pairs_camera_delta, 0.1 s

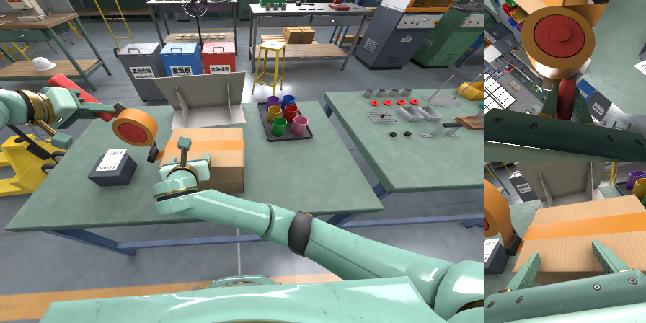R -159 -8 503, -16 -35 92, 98 -15 12, 90. L -386 -141 457, 29 -24 92, -86 35 37, 22. Base. Head -3 52. Camera 1358, 0 -62 -79

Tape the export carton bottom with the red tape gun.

R: position x=+0 y=+4 z=+8 rotation rx=-1.3 ry=+0.2 rz=-0.2 | L: position x=+0 y=-1 z=+0 rotation rx=+0.0 ry=+0.3 rz=-0.3 grip=-22 | base forward=+0 left=+0 turn_left=+0.0 | head pan=-0.1 tilt=+0.0
